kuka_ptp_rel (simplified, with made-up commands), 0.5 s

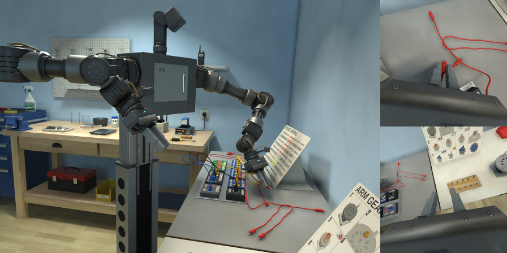R joints 95 84 -97 137 -46 -21 -71, 468 -363 331, 65 30 -70, 42 -91 1, 32. L joints 67 41 -115 109 -15 -57 -64, 528 217 71, 63 -10 -77, -15 -99 0, 11. Torso joints 876. Base. Camera 1017 -876 513, -65 74 -16, 75 66 3

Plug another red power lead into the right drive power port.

R: PTP_REL {A1 -0.02, A2 0.12, A3 -0.01, A4 0.09, A5 0.05, A6 -0.02, A7 -0.06}
L: PTP_REL {A1 15.14, A2 5.95, A3 8.11, A4 15.46, A5 -33.79, A6 11.51, A7 37.61}
L: GRIP(0.3)
